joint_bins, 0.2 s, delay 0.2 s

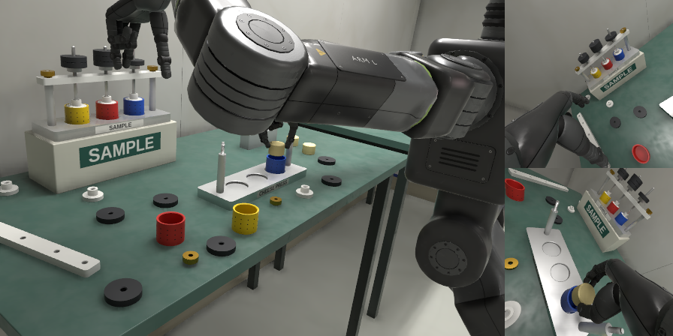R joints 87 38 -92 112 60 -58 44, 468 -51 952, 0 0 -100, 80 60 0, 37, tips 15 19 124, 24 70 126, 6 71 126, -10 43 57, -22 42 51. L joints 105 72 -72 101 82 -86 28, 471 390 1171, 0 0 -100, -100 0 0, 96, tips 15 12 123, 23 -106 124, 6 -106 125, -10 -40 66, -22 -39 60. Torso joints 307. Base. Camera -121 855 1272, 55 -76 -35, -78 -61 9

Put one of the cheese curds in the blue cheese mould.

128 128 128 128 128 128 128 59 128 128 128 128 128 128 128 128 128 128 128 128 128 128 128 128 128 128 128 128 128 128 255 128 128 128 128 128 128 128 128 128 128 128 128 128 128 128 128 128 128 128
